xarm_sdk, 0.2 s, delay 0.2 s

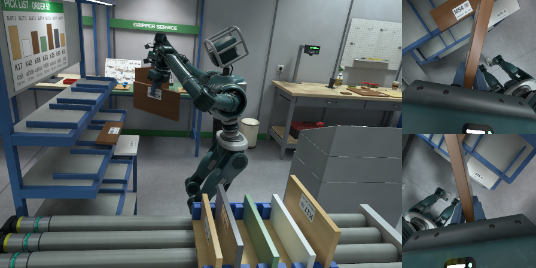R 443 -228 1257, 21 21 -96, 71 -71 0, 18. L 444 224 1232, 21 -21 -96, -70 -71 0, 18. Base. Camera 483 1621 1580, -19 -91 -37, -98 17 8
right.set_servo_cartesian([443.3, -228.1, 1257.1, -180.0, -17.1, 45.0])
right.set_gripper_position(138)
left.set_servo_cartesian([444.3, 224.4, 1232.1, -179.9, -17.1, -44.7])
left.set_gripper_position(138)
base.move(0.0, 0.0, 0.0)

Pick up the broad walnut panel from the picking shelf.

right.set_servo_cartesian([442.9, -227.8, 1259.1, -180.0, -17.1, 45.0])
right.set_gripper_position(61)
left.set_servo_cartesian([444.0, 225.0, 1233.5, -179.9, -17.2, -44.7])
left.set_gripper_position(61)
base.move(37.6, 28.9, 8.1)
